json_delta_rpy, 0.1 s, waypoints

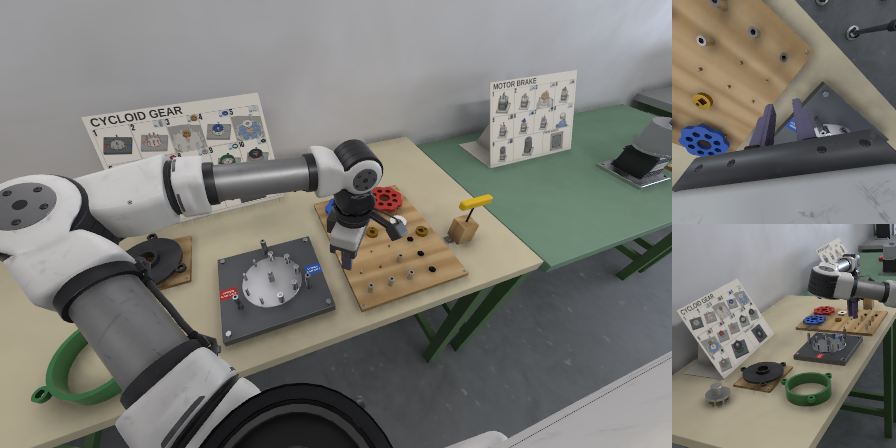R 561 -172 80, 0 1 -100, -77 64 1, 25. Base. Camera 246 -27 535, 66 -24 -72, -34 -94 0

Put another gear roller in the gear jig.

{"arm": {"position": {"x": 5.3, "y": -53.1, "z": -0.3}, "rotation": {"roll": -0.5, "pitch": 0.3, "yaw": -0.3}}, "base": {"forward": 0.4, "left": -0.7, "turn_left": 0.0}}
